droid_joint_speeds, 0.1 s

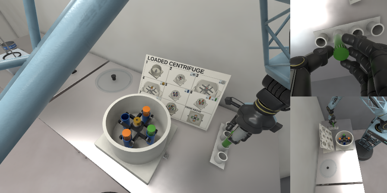R joints 59 48 -18 94 21 41 -28, 290 -683 141, 0 0 -100, 51 -86 0, 27, tips 0 -22 175, 30 14 176, 0 29 179, -30 15 176. Torso joints 580. Camera 111 -277 640, 66 -13 -74, -18 -98 1

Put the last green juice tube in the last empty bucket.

[-0.04, -0.17, -0.06, -0.02, -0.07, 0.19, 0.06, 0.92, 0.000, -0.010, 0.006, 0.000, 0.000, 0.000, 0.000, 0.021, 0.000, 0.000, 0.010, 0.002, -0.001]
